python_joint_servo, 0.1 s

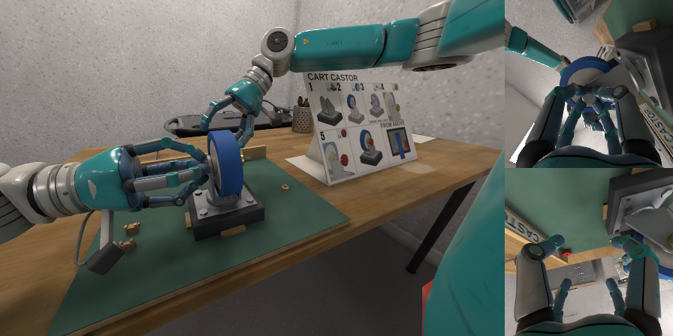R joints 52 77 -49 108 -67 55 106, 467 -246 131, 15 65 -75, -32 75 58, 89, tips 0 -53 124, 50 0 124, 0 50 123, -50 0 123. L joints 49 16 -56 83 -48 44 107, 364 -148 122, -30 -95 1, -19 5 -98, 16, tips 0 15 123, 14 0 123, 0 -14 123, -16 0 123. Torso joints 356. Base. Head -41 26. Camera 147 -61 227, 68 -60 -43, -66 -75 0
right.servo_j([0.907, 1.335, -0.859, 1.882, -1.169, 0.964, 1.859])
right.gripper.move(0.089)
right.move_thumb(0.000, -0.053, 0.124)
right.move_index(0.050, 0.000, 0.124)
right.move_middle(0.000, 0.050, 0.123)
right.move_ring(-0.050, 0.000, 0.123)
left.servo_j([0.856, 0.272, -0.976, 1.456, -0.834, 0.765, 1.865])
left.gripper.move(0.016)
left.move_thumb(0.000, 0.015, 0.123)
left.move_index(0.014, 0.000, 0.123)
left.move_middle(0.000, -0.014, 0.123)
left.move_ring(-0.016, 0.000, 0.123)
torso.move(0.356)
base.move(0.000, 0.000, 0.000)
head.move(-0.721, 0.449)

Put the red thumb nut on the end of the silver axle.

right.servo_j([1.064, 1.234, -0.948, 1.810, -1.317, 1.089, 1.952])
right.gripper.move(0.070)
right.move_thumb(0.000, -0.043, 0.124)
right.move_index(0.039, 0.000, 0.124)
right.move_middle(0.000, 0.039, 0.123)
right.move_ring(-0.039, 0.000, 0.123)
left.servo_j([0.857, 0.271, -0.977, 1.455, -0.834, 0.764, 1.865])
left.gripper.move(0.001)
left.move_thumb(0.001, 0.002, 0.116)
left.move_index(0.000, -0.001, 0.116)
left.move_middle(0.004, 0.004, 0.113)
left.move_ring(0.001, -0.001, 0.115)
